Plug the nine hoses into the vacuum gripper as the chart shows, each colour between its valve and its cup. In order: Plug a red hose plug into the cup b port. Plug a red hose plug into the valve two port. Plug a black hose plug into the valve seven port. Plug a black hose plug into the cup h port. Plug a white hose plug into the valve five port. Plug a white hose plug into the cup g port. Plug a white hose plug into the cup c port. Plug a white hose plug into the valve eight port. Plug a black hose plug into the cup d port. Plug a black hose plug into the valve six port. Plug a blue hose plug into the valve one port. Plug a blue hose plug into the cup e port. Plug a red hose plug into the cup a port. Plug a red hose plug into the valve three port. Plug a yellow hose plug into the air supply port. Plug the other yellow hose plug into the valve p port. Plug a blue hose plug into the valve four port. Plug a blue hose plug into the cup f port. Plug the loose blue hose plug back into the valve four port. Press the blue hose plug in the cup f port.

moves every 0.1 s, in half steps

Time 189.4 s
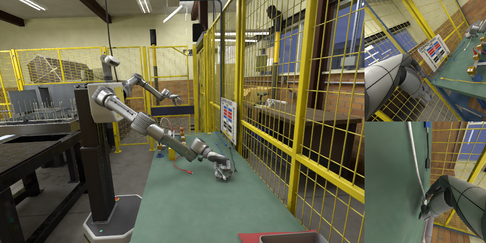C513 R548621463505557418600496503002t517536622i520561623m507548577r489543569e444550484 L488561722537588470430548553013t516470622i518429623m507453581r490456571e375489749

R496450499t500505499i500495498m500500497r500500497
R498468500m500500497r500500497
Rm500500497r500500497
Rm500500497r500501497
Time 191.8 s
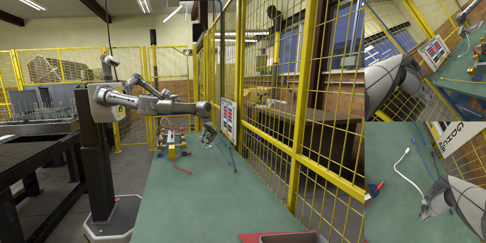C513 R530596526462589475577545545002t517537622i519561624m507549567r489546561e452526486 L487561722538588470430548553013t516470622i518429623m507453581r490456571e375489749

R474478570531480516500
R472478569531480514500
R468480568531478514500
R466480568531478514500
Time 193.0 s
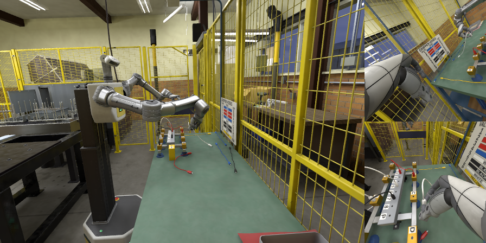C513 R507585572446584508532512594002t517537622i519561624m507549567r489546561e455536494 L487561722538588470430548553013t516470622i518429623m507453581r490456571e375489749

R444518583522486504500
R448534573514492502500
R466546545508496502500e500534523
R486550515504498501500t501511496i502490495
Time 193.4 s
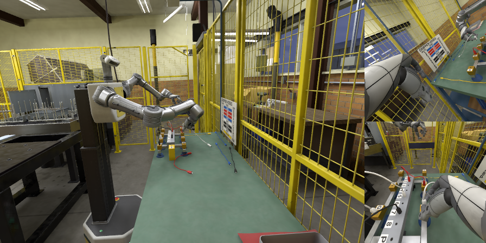C513 R497592587444582512524503597002t517537622i519561624m507549567r489546561e455545498 L487561722538588470430548553013t516470622i518429623m507453581r490456571e375489749

R498534500t501512496i502489495
Rt501508497i501493497r500500499
Rt501505498i501495498
R497498497
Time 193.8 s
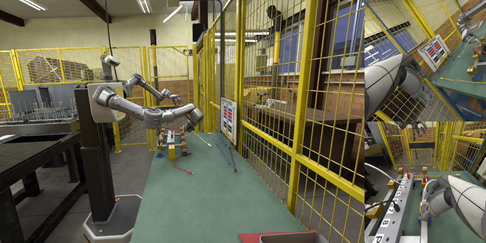C513 R497596587444582513524502597003t517536622i519562624m507549567r489546560e454547499 L487561722538588470430548553013t516470622i518429623m507453581r490456571e375489749

hold
hold
hold
R497498497
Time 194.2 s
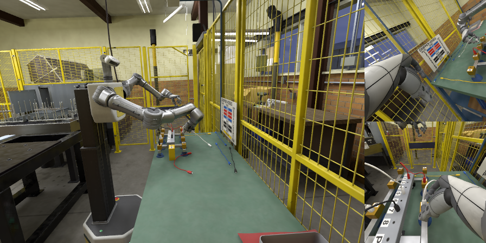C513 R497596587444582513524502597003t517536621i519562624m507549567r489546560e454547499 L487561722538588470430548553013t516470622i518429623m507453581r490456571e375489749

hold
hold
hold
hold
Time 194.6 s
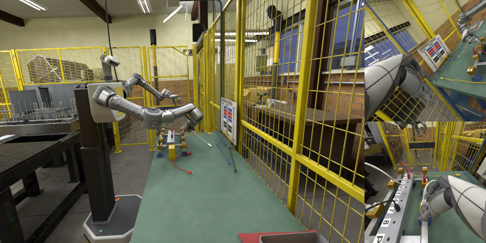C513 R496596587444582513524502597003t517536621i519562624m507549567r489546560e454547499 L487561722538588470430548553013t516470622i518429623m507453581r490456571e375489749

hold
hold
hold
hold
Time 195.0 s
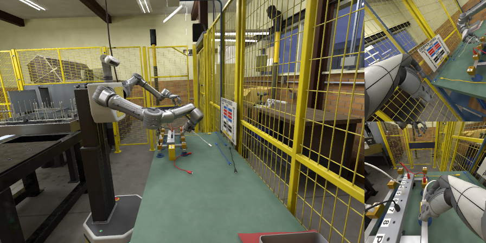C513 R497596587444582513524502597003t517536621i519562624m507549567r489546560e454547499 L487561722538588470430548553013t516470622i518429623m507453581r490456571e375489749

hold
hold
hold
hold
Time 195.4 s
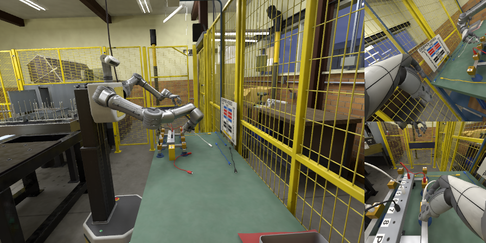C513 R496596587444582513524502597003t517536621i519562624m507549567r489546560e454547499 L487561722538588470430548553013t516470622i518429623m507453581r490456571e375489749

hold
hold
hold
hold
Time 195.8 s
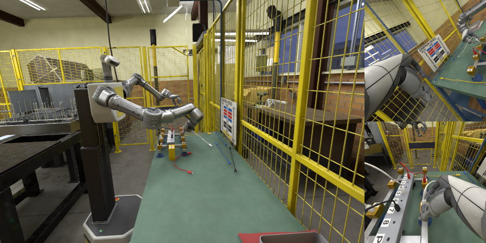C513 R496596587444582513524502597003t517536621i519562624m507549567r489546560e454547499 L487561722538588470430548553013t516470622i518429623m507453581r490456571e375489749

hold
hold
hold
hold
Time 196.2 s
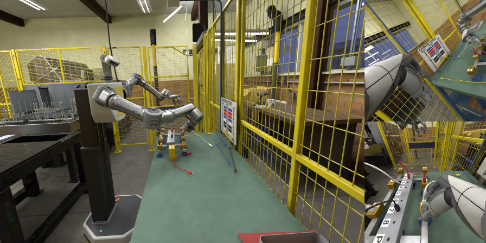C513 R496596587444582513524502597003t517536621i519562624m507549567r489546560e454547499 L487561722538588470430548553013t516470622i518429623m507453581r490456571e375489749

hold
hold
hold
hold
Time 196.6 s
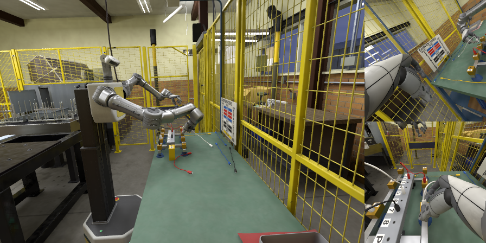C513 R497596587444582513524502597003t517536621i519562624m507549567r489546560e454547499 L487561722538588470430548553013t516470622i518429623m507453581r490456571e375489749

hold
hold
hold
hold
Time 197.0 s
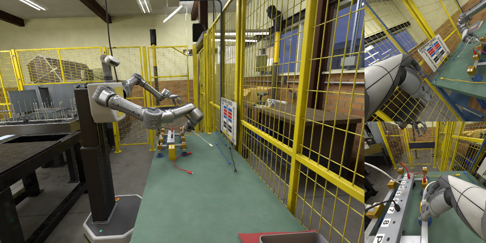C513 R497596587444582513524502597003t517536621i519562624m507549567r489546560e454547499 L487561722538588470430548553013t516470622i518429623m507453581r490456571e375489749

hold
hold
hold
hold
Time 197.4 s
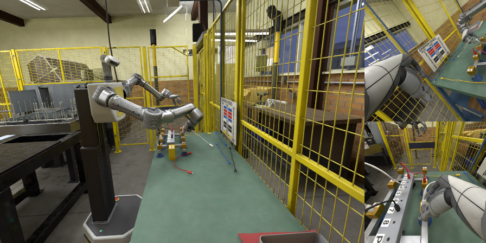C513 R496596587444582513524502597003t517536621i519562624m507549567r489546560e454547499 L487561722538588470430548553013t516470622i518429623m507453581r490456571e375489749

hold
hold
hold
hold
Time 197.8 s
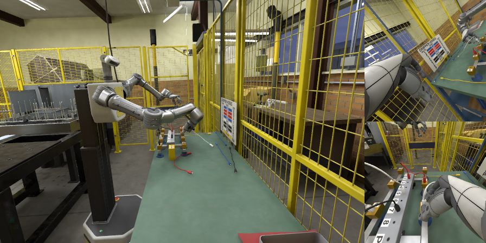C513 R497596587444582513524502597003t517536621i519562624m507549567r489546560e454547499 L487561722538588470430548553013t516470622i518429623m507453581r490456571e375489749

R499498498500502500500
R497504497495508497500
R495510495489514493500
R495512497
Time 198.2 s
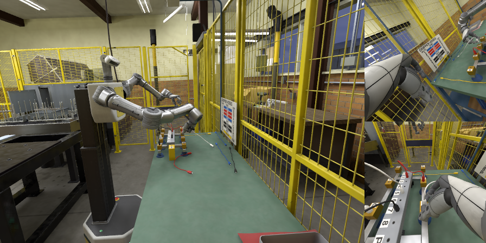C513 R496597587446584512529505595003t517536621i519562624m507549567r489546560e453546497 L487561722538588470430548553013t516470622i518429623m507453581r490456571e375489749

R497512497
R499512498
R500510498
R499508498
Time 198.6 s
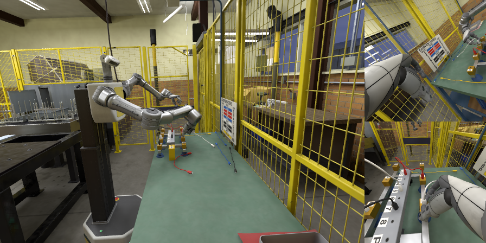C513 R497600586447584512531506595003t517536621i519562624m507549567r489546560e453547497 L487561722538588470430548553013t516470622i518429623m507453581r490456571e375489749

R497506497t502507499
R496506499t502508498i501493497
Rt501509498i501492497
Rt502511497i502491496
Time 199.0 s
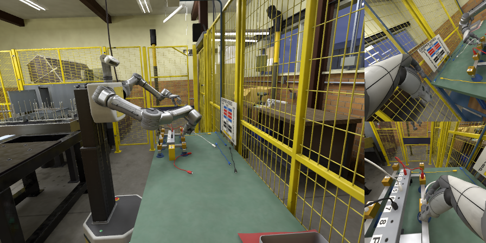C513 R496600586447584512531506595003t517536621i519562624m507549567r489546560e453548497 L487561722538588470430548553013t516470622i518429623m507453581r490456571e375489749

Rt502512496i502489495
Rt501513496i502487493
Rt501513496
Rt501513497
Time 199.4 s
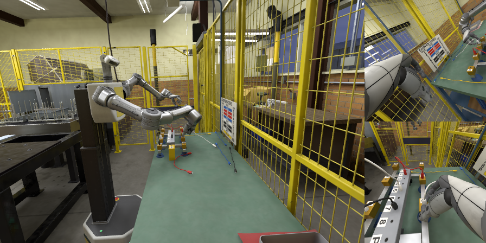C513 R497601586447584512531506595002t517536621i519561623m507549567r489546560e453548497 L487561722538588470430548553013t516470622i518429623m507453581r490456571e375489749

Rt501513496
Rt501513496
Rt501513496
Rt501513496
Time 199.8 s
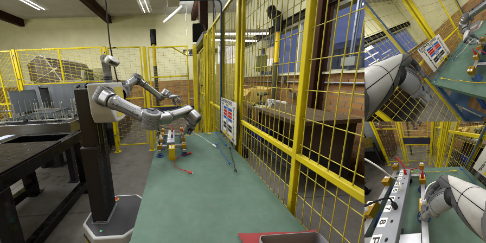C513 R497601586447584512531506595002t517536621i519561623m507549567r489546560e453548497 L487561722538588470430548553013t516470622i518429623m507453581r490456571e375489749

Rt501513496
Rt501513496
Rt501513496
Rt501513496
Rt501513496
Rt501513496
Rt501513496
Rt501513496
Rt501513496
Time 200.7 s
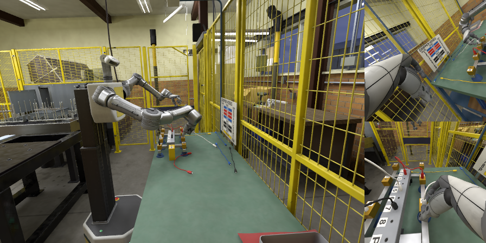C513 R497601586447584512531506595002t517536621i519560623m507549567r489546560e453548497 L487561722538588470430548553013t516470622i518429623m507453581r490456571e375489749

Rt501513496
Rt501513496
Rt501513496
Rt501513496
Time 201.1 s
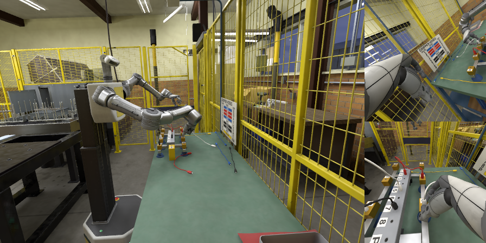C513 R497601586447584512531506595002t517536621i519560623m507549567r489546560e453548497 L487561722538588470430548553013t516470622i518429623m507453581r490456571e375489749

Rt501513496
Rt501513496
R496500499t501513496
R496494499t501513496
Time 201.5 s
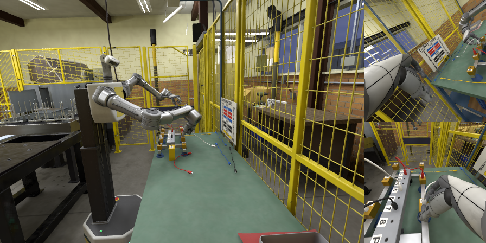C513 R496600586447584512531506595002t517536621i519561623m507549567r489546560e453548497 L487561722538588470430548553013t516470622i518429623m507453581r490456571e375489749

R496488499t501513496
R497486497t501511497i502490496
R497490497t500507498i501494497
Rt500505499i501495498
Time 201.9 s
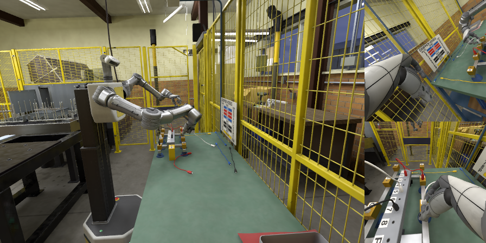C513 R496599586447584512531506595003t517536622i519561623m507549567r489546560e453547496 L487561722538588470430548553013t516470622i518429623m507453581r490456571e375489749

Rt500506499
hold
R499498498498502500500t500506498i501494497
R499500498497502495500
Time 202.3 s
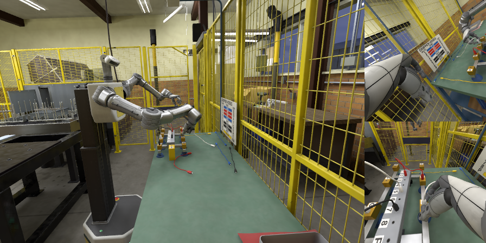C513 R496599586448584512532506595003t517536622i519561624m507549567r489546560e453547496 L487561722538588470430548553013t516470622i518429623m507453581r490456571e375489749

R499504498498502493500
R498508500
R498510500
R498510500
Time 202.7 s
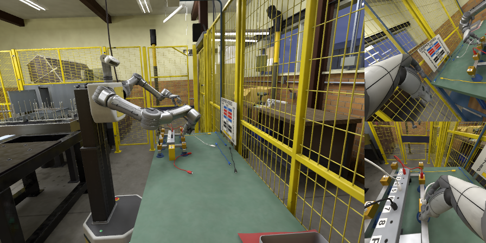C513 R497600587450586512532506594003t517536622i519561623m507549567r489546560e453547496 L487561722538588470430548553013t516470622i518429623m507453581r490456571e375489749

R499508498
Rt500508498i501492497
Rt501509498i502491497
Rt501511498i502490496
